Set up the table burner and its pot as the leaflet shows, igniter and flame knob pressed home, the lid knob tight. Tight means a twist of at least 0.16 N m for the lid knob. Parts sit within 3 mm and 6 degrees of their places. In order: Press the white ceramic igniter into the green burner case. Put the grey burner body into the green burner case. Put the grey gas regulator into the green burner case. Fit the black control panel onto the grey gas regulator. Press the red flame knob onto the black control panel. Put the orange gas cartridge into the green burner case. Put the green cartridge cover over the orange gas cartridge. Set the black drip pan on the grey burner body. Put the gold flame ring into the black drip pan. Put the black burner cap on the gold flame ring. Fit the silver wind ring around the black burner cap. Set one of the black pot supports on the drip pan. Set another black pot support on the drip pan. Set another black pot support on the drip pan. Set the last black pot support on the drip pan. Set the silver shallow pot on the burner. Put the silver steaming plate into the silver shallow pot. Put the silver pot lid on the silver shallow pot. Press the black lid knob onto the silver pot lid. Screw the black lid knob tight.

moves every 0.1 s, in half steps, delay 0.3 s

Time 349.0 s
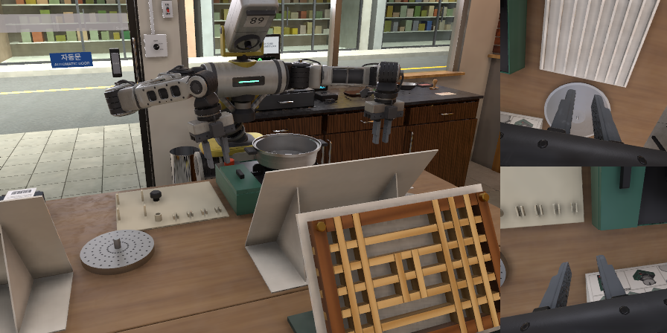C522 R476600505515599500589486544037e408562540 L602602559500600501596500529024e620561627

R430530457496522505500
R427526458496522505500
R427526458497524503500
R432528457497524503500
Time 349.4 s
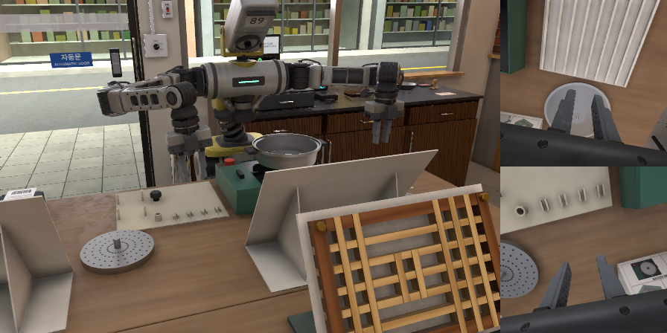C522 R463606497512599496595490530037e401563544 L602602559500600501596500529024e620561627

R430528457496522505500
R429528458496522505500
R429528458496522505500
R431532459496522505500
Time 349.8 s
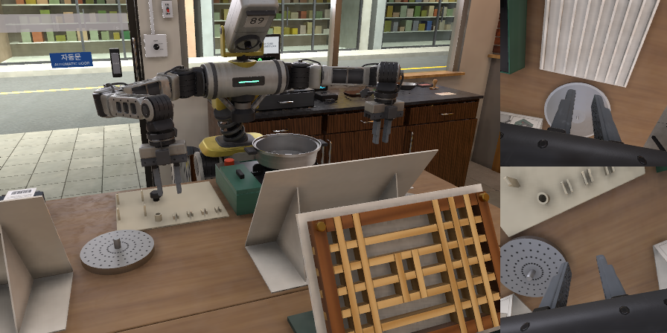C522 R445613486507599491599494511037e396565547 L602602559500600501596500529024e620561627

R432532457496522505500
R434528458497522503500
R443524463497520503500
R453520470499516504500
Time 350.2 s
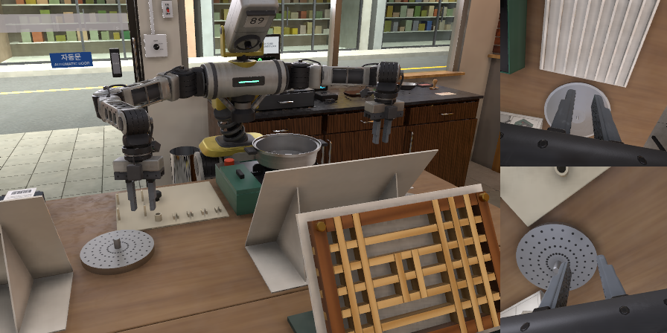C522 R430619477502599488600497494037e395566548 L602602559500600501596500529024e620561627

R467514479499512504500
R478508489497508503500
R489504496
R496500499
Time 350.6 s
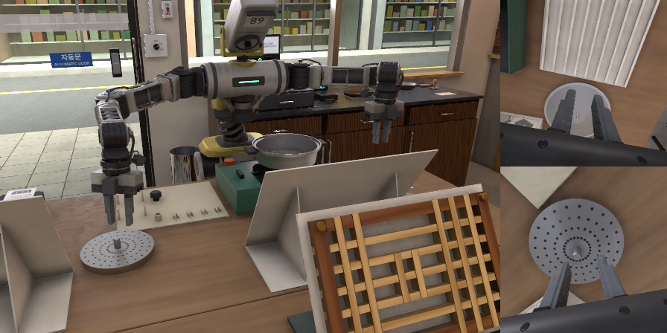C522 R418624470498599487598500481037e398568546 L602602558500600501596500529024e620561627

hold
hold
hold
hold
R501500498
